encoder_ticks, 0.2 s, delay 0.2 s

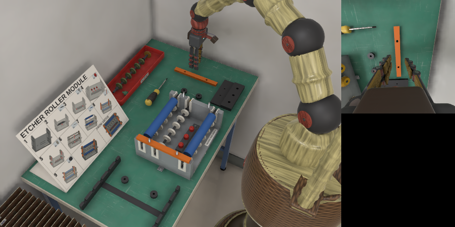R joints 34 41 29 66 0 44 -33, 608 -382 84, -1 1 -100, -1 -100 -1, 42. Torso joints 361. Base. Camera 95 818 1232, 31 -57 -76, -88 -48 0
2430,2514,2375,2801,2050,2552,1669,42,361,0,0,2048

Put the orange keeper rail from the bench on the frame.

2430,2572,2388,2773,2047,2504,1672,42,361,0,0,2048
